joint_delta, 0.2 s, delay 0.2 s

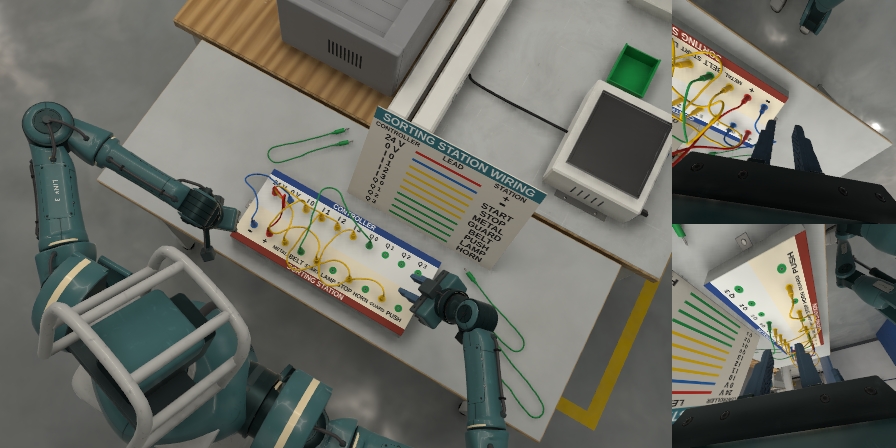R joints 81 83 -94 110 121 -56 -64, 405 -283 222, 14 63 -76, -98 21 0, 30. L joints 100 45 -113 136 75 -76 111, 331 157 191, 15 3 -99, -32 95 -2, 24. Torso joints 475. Base. Camera 110 -253 1511, 25 13 -96, 49 -87 1

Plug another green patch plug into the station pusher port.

R499499499499499502499500 L506620510404639506385500
